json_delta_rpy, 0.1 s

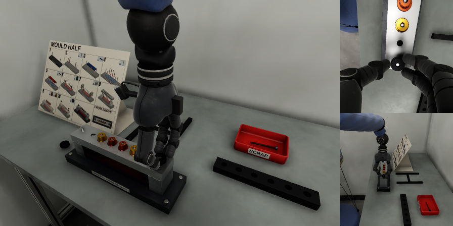R 578 -251 128, 0 0 -100, 100 4 0, 21, tips 0 -23 177, 15 21 178, -15 21 178. Base. Camera 319 -420 435, 74 40 -54, 47 -88 -1

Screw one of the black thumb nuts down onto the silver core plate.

{"arm": {"grip": 0.23, "thumb": {"thumb_x": 0.0, "thumb_y": -6.4, "thumb_z": 0.7}, "index": {"index_x": 0.0, "index_y": 4.8, "index_z": 0.7}, "middle": {"middle_x": 0.0, "middle_y": 5.5, "middle_z": 0.8}}}
